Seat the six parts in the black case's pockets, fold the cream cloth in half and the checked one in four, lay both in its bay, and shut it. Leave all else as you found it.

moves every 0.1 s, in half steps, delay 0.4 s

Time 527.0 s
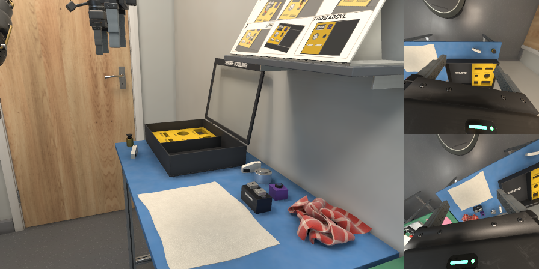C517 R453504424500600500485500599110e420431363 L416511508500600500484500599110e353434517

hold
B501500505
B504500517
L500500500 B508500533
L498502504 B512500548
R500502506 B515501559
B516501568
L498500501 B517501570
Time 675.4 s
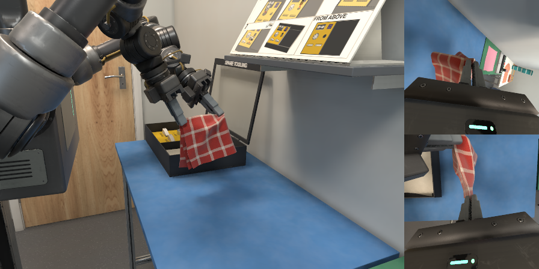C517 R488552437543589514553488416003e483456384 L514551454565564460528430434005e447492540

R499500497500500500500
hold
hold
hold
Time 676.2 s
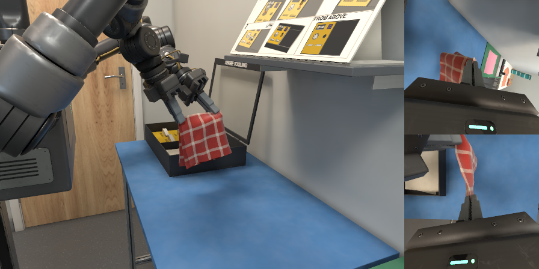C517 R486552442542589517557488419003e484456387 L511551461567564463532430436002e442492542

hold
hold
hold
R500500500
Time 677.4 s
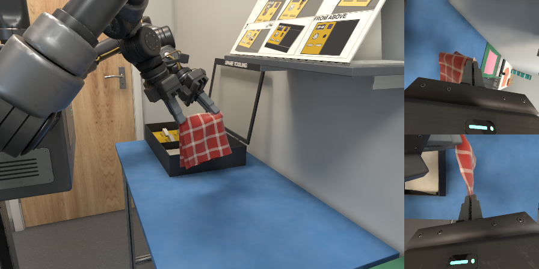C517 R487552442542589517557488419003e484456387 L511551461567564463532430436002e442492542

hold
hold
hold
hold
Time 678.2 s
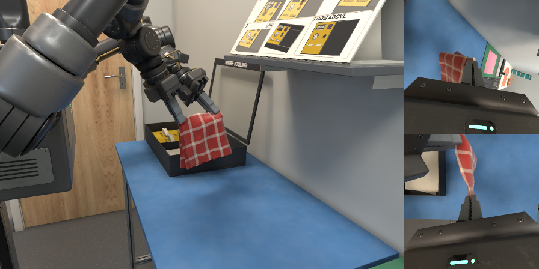C517 R487552442542589517557488419003e484456387 L511551461567564463532430436002e442492542

R532498534503500493500 L532502532485508511500
R541500542504500489500 L541504542481510516500
R548500547505498487500 L545502548480512518500
R551498550503498486500 L546500553480512518500
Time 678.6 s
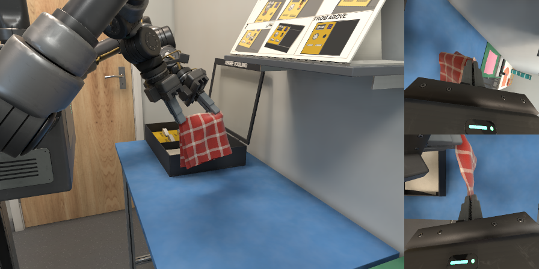C517 R487552442542589517557488419003e484456388 L511551461567564463532430436002e441493543

R549496556503494486500 L541500559481504520500
R543496560503488488500 L532500566485498522500
R532496556500482489500e501512520 L515498566491488522500
R519494549498478493500e499508514 L500498560498482521500
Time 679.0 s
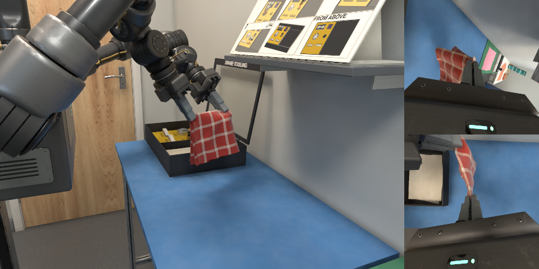C517 R495552450548586519557486419003e485459392 L519551469557566451535426442002e438500549

R507494542498476495500 L488496553503478519500
R502494538497476497500 L482496551507478516500e481472503
R502496538497476497500 L482498551507478516500e482470502
R505496536497476497500 L482500551507478516500
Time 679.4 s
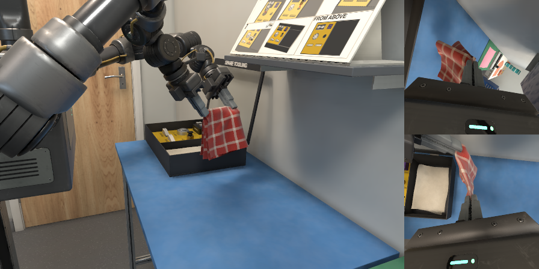C517 R503551462553582523561483423003e485462397 L526551482548568444546427450002e437504551

R503498536495476496500 L483498549506478517500
R503496536495476496500 L481498548508478518500
R501496537495476496500 L481496548508476518500
R501496535497478497500 L480498550507476516500
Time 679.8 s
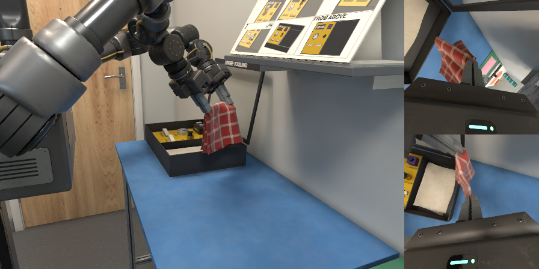C517 R505550470551581530572479434003e486464399 L523551492547575453561434456002e433499552

R503496536497478497500 L480496550507476516500
R503496536497476497500 L480498550506478517500
R503498536495476496500 L481498548506478517500
R506500535495478496500 L484502545507478516500
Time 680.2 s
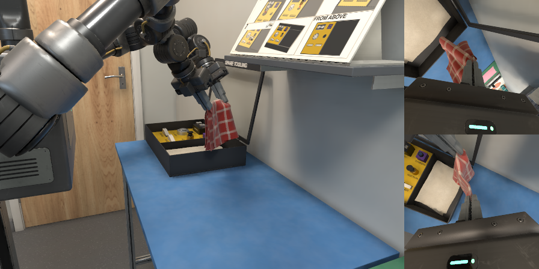C517 R505550477548581535581475447003e487465400 L519550502544582464574444464002e431495552

R510504534496478494500 L488504542505476515500
R513508531496478490500 L491508539503476514500
R519514529497480486500 L495514535501478513500
R521516528495482485500 L497518529500478511500
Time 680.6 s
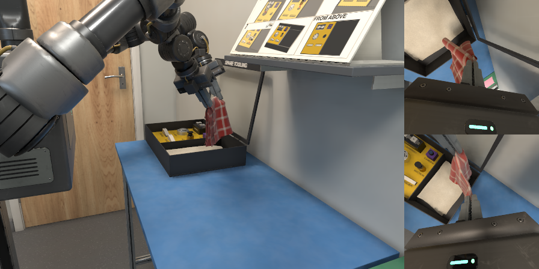C517 R506549484544581540588472461003e487467402 L515550512540588474585454474002e429491552

R524518527496482483500 L500522526500478511500e509500493
R526520526496482483500 L503522525498478510500
R526520526497482481500 L504522523498478510500
R528520526497484481500 L501522524498478510500
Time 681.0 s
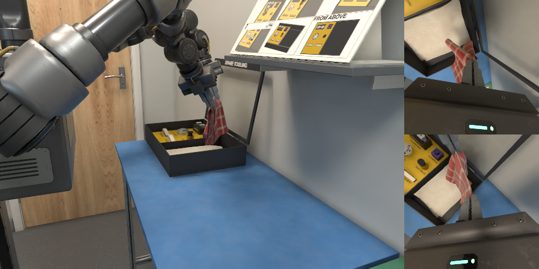C517 R509551491543579543590465475003e488470405 L514551520535592482592463488002e430490551

R526520527497484481500e513532516 L501522524498478510500
R525520525496484483500e518536514 L501522524498478510500
R526520526496482483500e520538510 L504524523498478510500
R526522526497482481500e520538510 L504522523498476510500
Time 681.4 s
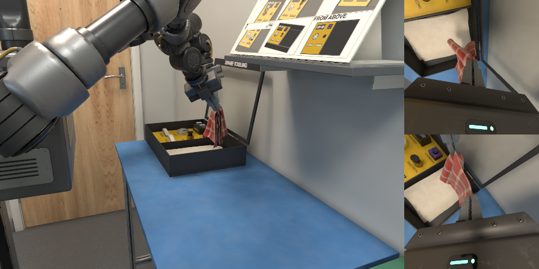C517 R514555496546576546588454487003e488474409 L514556525531594486595469502002e432491549

R526522526497482481500e517538511 L501522524498476510500
R525520525497484481500e515536510 L499522523498478510500e513502490
R515528521496484483500e518542509 L494532519499480508500e507500494
R506536517498486484500e523550507 L486538514499480508500
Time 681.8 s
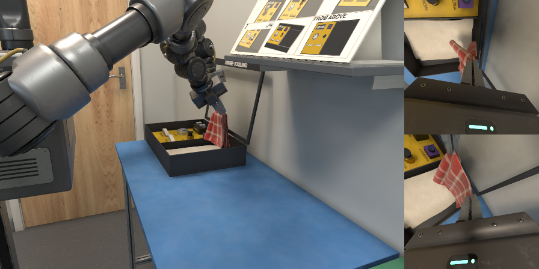C517 R519559501549571550583444499003e491481412 L514561530526596489596476517002e435493548

R490546504498490488500e523548503 L473546502500486506500
R472552493498494495500 L464550494499492504500
R460550486497496503500 L458550488
R455548482494498509500 L455546482
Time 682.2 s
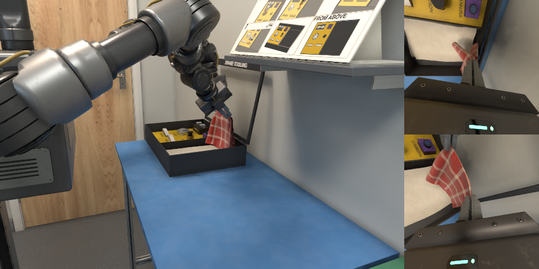C517 R524564506552567553575434510003e494489414 L514566535521597491593482532002e438493546

R460540482492498514500 L460538482
R465534484490496520500 L465530484
R471526486487496521500 L468524487
R471524486487496523500 L468522487
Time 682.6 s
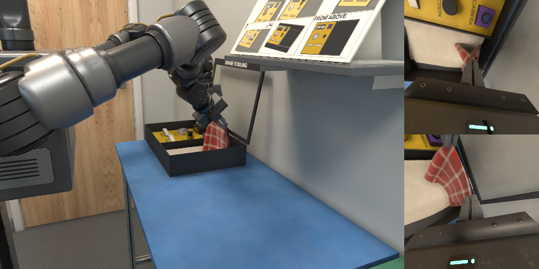C517 R520574506552565555571431515003e497496416 L508575534519598492591485538002e435498551

R470522488487496523500 L470520488
R470522488489496523500 L470520488
R470522488489496522500 L472520489
R471522486487496521500 L471520486e486504509
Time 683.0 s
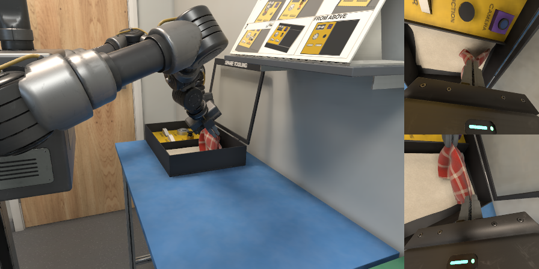C517 R512581503542574552578441520003e498499415 L501582531519598492591485538002e430502555

R469522486487496521500 L469522486
R465524484487496521500 L465522486
R463526485491498518500 L463526485
R461528485493498512500 L461526485
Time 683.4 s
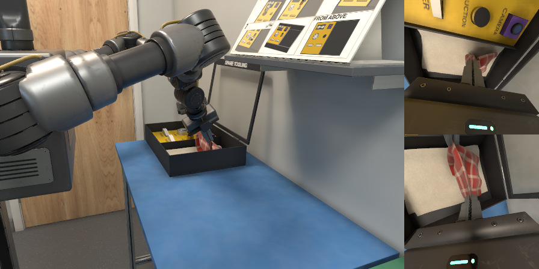C517 R506585501529584547586456526003e500501414 L495586529519598492591485538002e427505558

R461528485495498507500 L461526485
R460526482 L462524483
R460526482499500502500 L462524483
R460526482 L461526485
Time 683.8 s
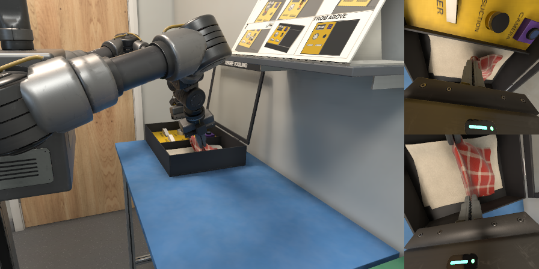C517 R500590498516590540590470531003e501503415 L488591526519598492591485538002e424506560

R463524485499500502500 L461526485
R465524486 L463524485
R470520488 L468518487
R478514489 L478514491
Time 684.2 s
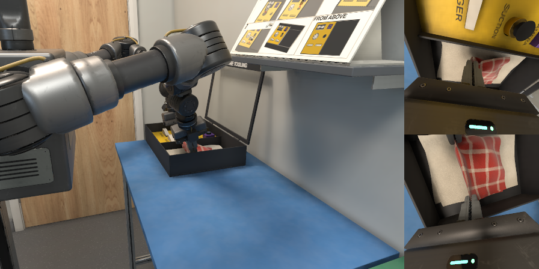C517 R492595495513591539591473532003e501506415 L481596523519598492591485538002e420510563

R490506494
R497502497500500500525 L496504499500500500526
L500500500
hold
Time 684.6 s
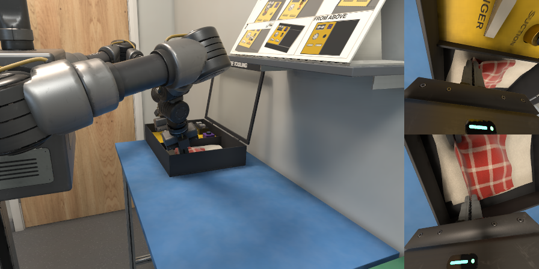C517 R485600492513591539591474532003e501508416 L474601520519598492591485538002e418513565

hold
hold
hold
hold
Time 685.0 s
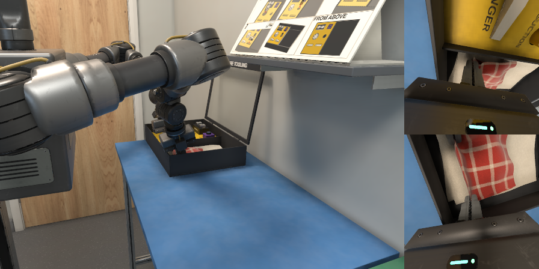C517 R484601491513591539591474532007e501509417 L472602520519598492591485538007e417514565

hold
R498498499 L499498497
R499486497 L499486497
R500472494 L499472497
R500456489 L500456496
R498448488 L499446491
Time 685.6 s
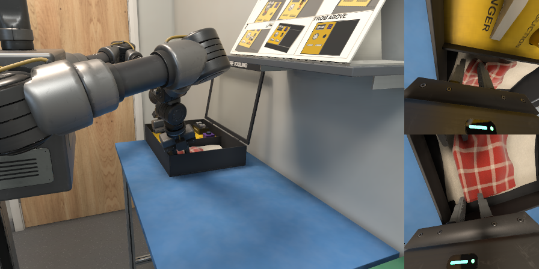C517 R484601491513591539591474532028e501509417 L472602520519598492591485538028e417514565

R498436484e497448481 L497436486
R495428481e497442475 L497428481
R494418476e495434468 L495418474
R493414474 L495412468
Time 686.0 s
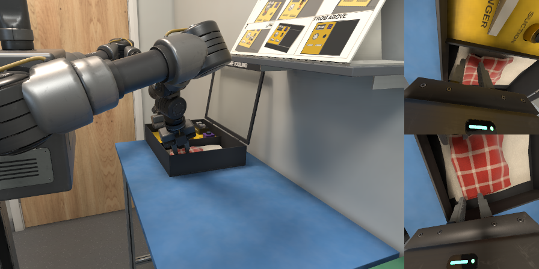C517 R484595490513591539591474532028e501505415 L472596519520598492591485538028e417511565

R493418474 L493418469
R494430478 L493430474e497446480
R497458486 L498460484e498458484
L500486494e499478491
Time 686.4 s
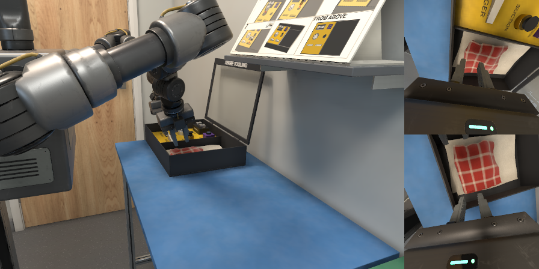C517 R483582487513591539591474532028e500494410 L471583516520598492591485538028e416502563

Le501496498
hold
hold
L498498499
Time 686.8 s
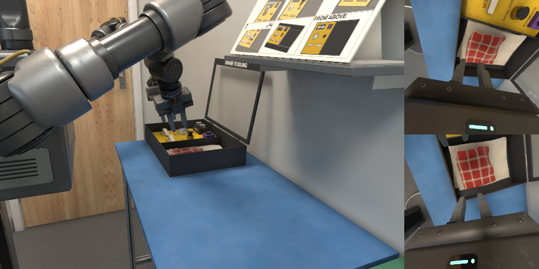C517 R482568482513591539591473532028e499484404 L470569510520598492591485538028e415492560

R502498494
R510496474
R522494449500502500500 L504498501500500500503
R535492417499510502500 L516482513500500500503
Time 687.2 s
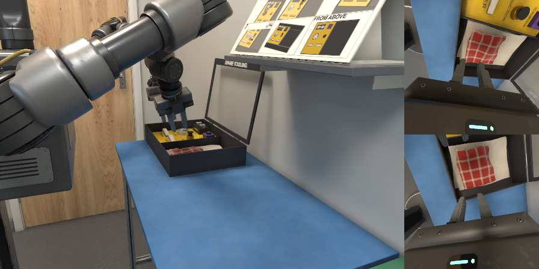C517 R482569482513591539591474532028e499484404 L470569511519598492591485538028e415491559

R546488394499522504500 L535462527503500497496e493476491
R553486377498538506500 L555438545508500484500e479460487
R555486373496550509500 L570424558514502469500e471464493
R554486369496558511500 L582412569520504454506e462480504
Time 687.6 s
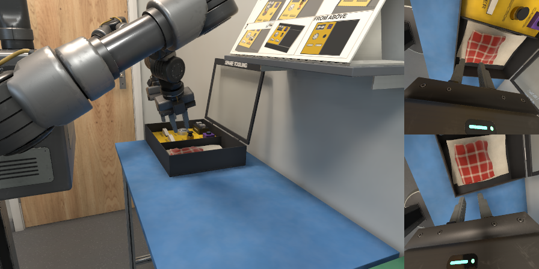C517 R484568476513591538591474531028e502483400 L471569511519598491591485538031e415491559

R555486367496564511500e509474396 L588406576523504442500e454496512
R556486365496568511500e503478394 L595400576524506434500e450516523
R557486368497570512500e500484390 L593396575525506430500e451536530
R555486367499572513500e496494385 L593394574524506428500e454548534
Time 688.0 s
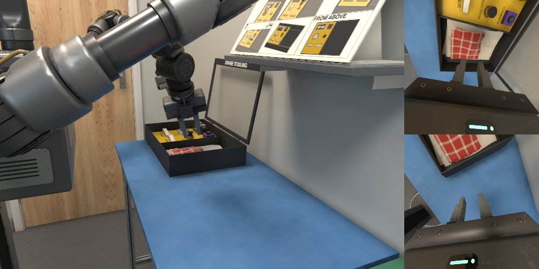C517 R495565452518593533597478506028e508480381 L482557520532595497589471536026e411486558

R555486367501572513500e492500379 L592392573522506429500e457554532
R553486366504570512500e487504376 L586394571518506434500e467554528
R551486365504568510500e470494374 L582396571515506441500e480548522
R543490364504564510500e461498377 L570412562510504459500
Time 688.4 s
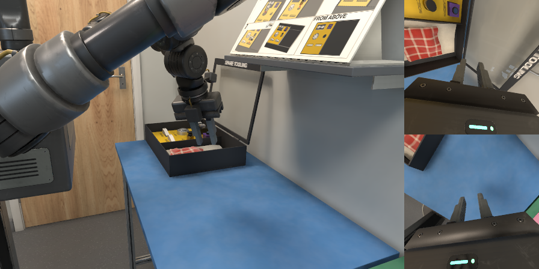C517 R504563429523594524594485468028e509476360 L498540533564576507572436526026e403488562

R532492364505558509500e457512375 L557428553506504474500
R518494361506550507500e446516375 L540448535
R506498365505540504500e441522378 L528464522
R497500383501524503500e447530395 L513480510
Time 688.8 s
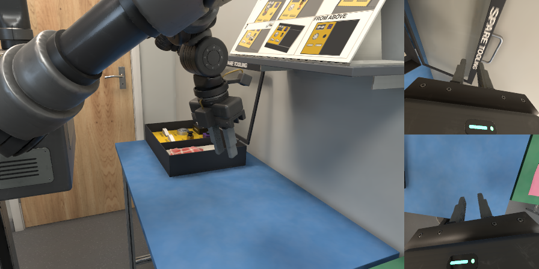C517 R515560403524596515569494428028e506477335 L515519547591541511539409514026e397497567

R493502405e455538411
R493502431e466534435
R492502454e475524454
R497502475
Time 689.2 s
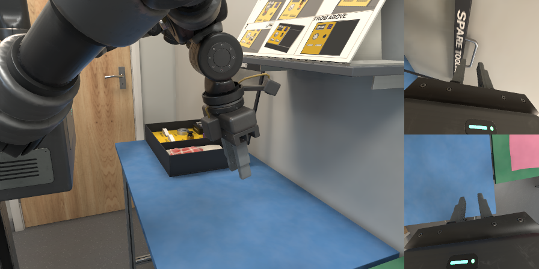C517 R519559373524596511539501408028e496480309 L525507556595530510529405511026e400497566

R499500491
hold
R499498502500500500500
L500500500
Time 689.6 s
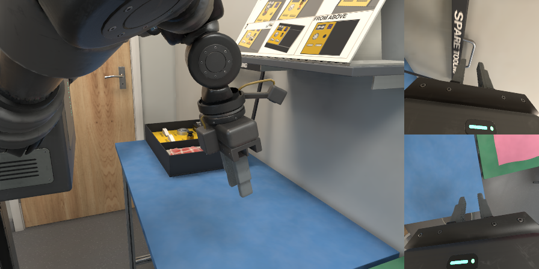C517 R517559361524597510537500407028e488487295 L525507556595530510529405511026e400497566

hold
hold
L514504501
L531510504
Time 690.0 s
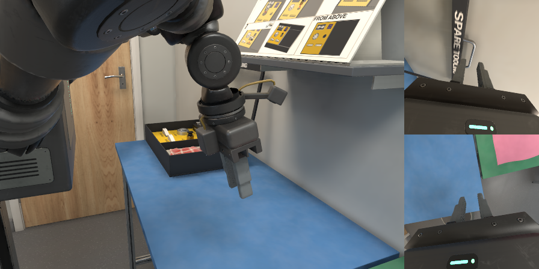C517 R517559360524597510537500407028e488487294 L525507556595530510529405511026e400497566

L541514505
L542514504
L539512505
L535510503
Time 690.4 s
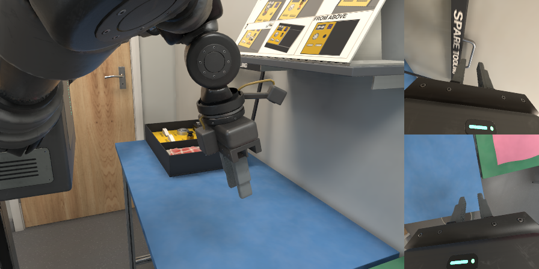C517 R517559360524597510537500407028e488487294 L527507556595530510529405511026e401497566

R500500500 L526506504
L519506501
hold
L502500501501500498474
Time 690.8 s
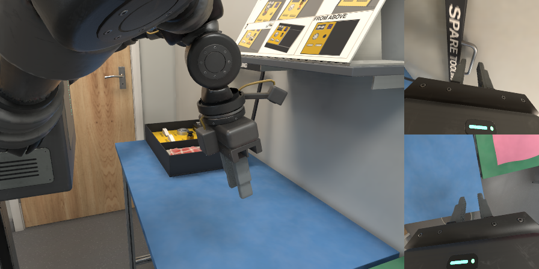C517 R517559360524597510537500407028e488487294 L535510557595530510529405511026e408498564

hold
hold
hold
L498498499497498501500
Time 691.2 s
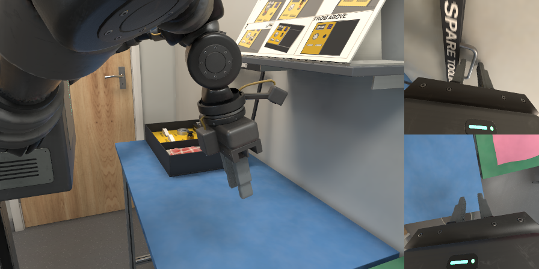C517 R517560360524597510537500407028e488487294 L538511557595530510529405511026e411498563

L487498495497498503500
L473496487495500507500
L454494480493500512500
L439494474491500518500e468470498
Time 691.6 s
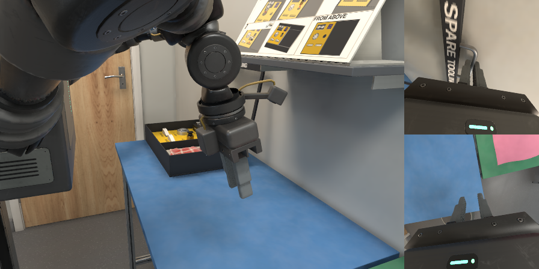C517 R517560360524597510537500407028e488487294 L538511557595530510529405511008e411498563

L424498468489500522500e460466499
L413502464489500523500e455470499
L402508459485500526500e452474501
L398514458484502530500e455478499
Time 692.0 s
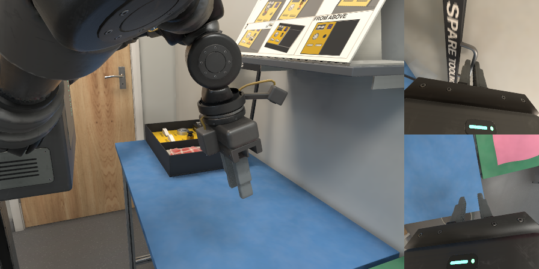C517 R517560360524597510537500407028e488487294 L532510555593536511534407513008e409496564

L395526454483502532500e455482499
L394534454483500532500e457486500
L392542453485500533500e461492502
L395550454484500535500e464498503
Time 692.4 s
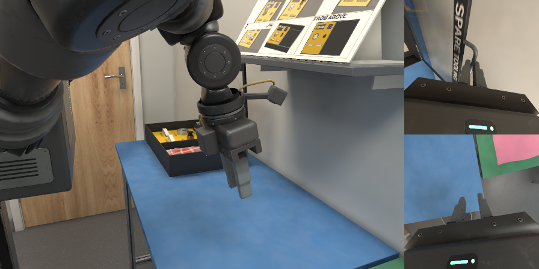C517 R517559360524597510537500407028e488487294 L514511548586551508549415519008e400490563

L399558456484500535500e468504505
L403566457484500535500e466502504
L408572459484500535500e467498502
L414578462484502535500e475506503
